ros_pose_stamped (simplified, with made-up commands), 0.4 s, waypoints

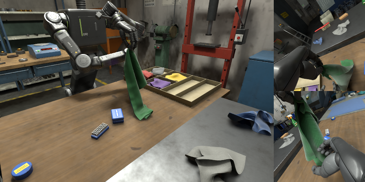R 532 8 960, 87 2 -50, 2 -100 0, 47, tips 15 17 124, 21 78 125, 4 78 125, -13 80 122, -27 81 109. L 546 -63 1131, 17 2 -98, -97 -18 -17, 0, tips 13 -43 122, 18 -58 126, 3 -56 126, -13 -49 122, -27 -51 109. Base. Camera 1156 -634 1272, -64 65 -42, 72 70 -2
right_pose: {position: {x: 0.5318, y: 0.0081, z: 0.9596}, orientation: {x: -0.866, y: -0.008, z: -0.500, w: 0.005}}
right_gripper: {position: 0.0467}
right_thumb: {thumb_x: 0.0149, thumb_y: 0.0167, thumb_z: 0.1243}
right_index: {index_x: 0.0206, index_y: 0.0784, index_z: 0.1253}
right_middle: {middle_x: 0.0041, middle_y: 0.0784, middle_z: 0.1253}
right_ring: {ring_x: -0.0126, ring_y: 0.0798, ring_z: 0.1219}
right_little: {little_x: -0.0272, little_y: 0.0811, little_z: 0.1092}
left_pose: {position: {x: 0.5456, y: -0.0628, z: 1.1310}, orientation: {x: -0.764, y: 0.639, z: -0.060, w: 0.065}}
left_gripper: {position: 0.0000}
left_thumb: {thumb_x: 0.0126, thumb_y: -0.0432, thumb_z: 0.1224}
left_index: {index_x: 0.0180, index_y: -0.0577, index_z: 0.1261}
left_middle: {middle_x: 0.0028, middle_y: -0.0562, middle_z: 0.1256}
left_ring: {ring_x: -0.0126, ring_y: -0.0491, ring_z: 0.1218}
left_little: {little_x: -0.0272, little_y: -0.0506, little_z: 0.1093}
base: {forward: 0.0000, left: 0.0000, turn_left: 0.000}

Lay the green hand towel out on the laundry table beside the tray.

right_pose: {position: {x: 0.5684, y: 0.0087, z: 0.9560}, orientation: {x: -0.865, y: -0.036, z: -0.499, w: 0.020}}
right_gripper: {position: 0.0415}
right_thumb: {thumb_x: 0.0149, thumb_y: 0.0221, thumb_z: 0.1243}
right_index: {index_x: 0.0205, index_y: 0.0747, index_z: 0.1255}
right_middle: {middle_x: 0.0041, middle_y: 0.0759, middle_z: 0.1253}
right_ring: {ring_x: -0.0126, ring_y: 0.0727, ring_z: 0.1219}
right_little: {little_x: -0.0272, little_y: 0.0740, little_z: 0.1092}
left_pose: {position: {x: 0.5462, y: -0.0633, z: 1.1310}, orientation: {x: -0.764, y: 0.639, z: -0.060, w: 0.065}}
left_thumb: {thumb_x: 0.0188, thumb_y: -0.0677, thumb_z: 0.1102}
left_index: {index_x: 0.0194, index_y: -0.0381, index_z: 0.1181}
left_middle: {middle_x: 0.0046, middle_y: -0.0460, middle_z: 0.1208}
left_ring: {ring_x: -0.0126, ring_y: -0.0496, ring_z: 0.1218}
left_little: {little_x: -0.0271, little_y: -0.0505, little_z: 0.1093}
